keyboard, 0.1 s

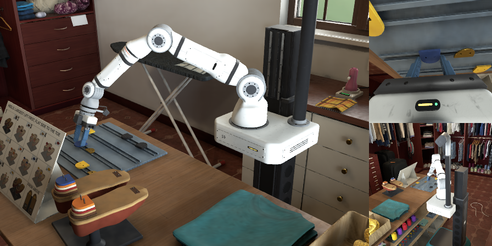R -463 773 1571, -30 91 -29, 68 0 -73, 47. Base. Camera 806, -1 41 91, 100 2 0

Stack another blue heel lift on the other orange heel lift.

> r3 s1 x10
